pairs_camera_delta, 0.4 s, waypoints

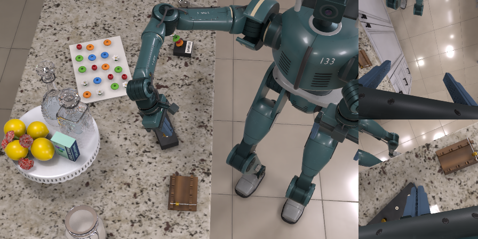R -35 37 1675, 38 59 71, -22 80 -56, 2. L 406 64 1379, 0 56 83, 84 45 -30, 110. Base. Camera 1526, 0 -56 -83

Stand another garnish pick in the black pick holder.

R: position x=-25 y=-60 z=+54 rotation rx=-6.8 ry=+23.8 rz=-11.3 grip=-2 | base forward=+0 left=+0 turn_left=+0.0
